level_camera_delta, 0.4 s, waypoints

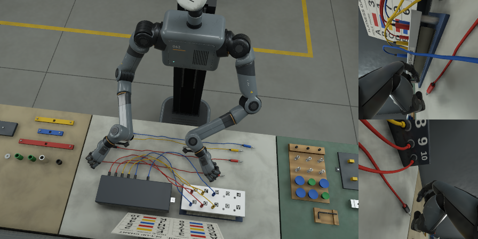R -418 1354 426, -72 69 5, -25 -20 -95, 13, tips 17 26 108, 26 67 109, 6 43 75, -13 40 66. L 226 1351 357, 71 70 -11, -4 20 98, 13, tips 17 -26 107, 26 -67 109, 6 -44 75, -13 -40 67. Base. Camera 1394, 2 90 44, 100 -3 0

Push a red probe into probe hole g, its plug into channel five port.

R500500501500500500501t500500500i499500500m500500500r500500500 L500504498500500501499t500500500i500500500m500500500r500500499 B500500500
